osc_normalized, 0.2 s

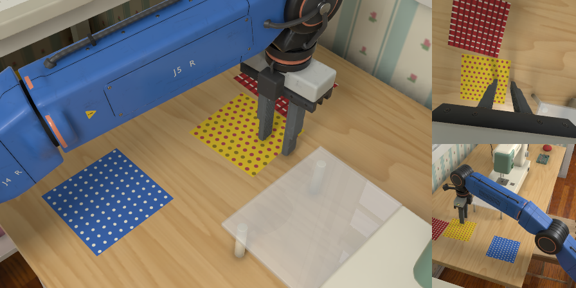R 69 -1001 25, 0 -3 -100, -100 -8 1, 37. Camera -257 -545 615, 48 -47 -74, -68 -73 2

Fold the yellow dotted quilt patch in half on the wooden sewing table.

[0.003, 0.001, -0.056, 0.038, -0.001, 0.007, 0.43]
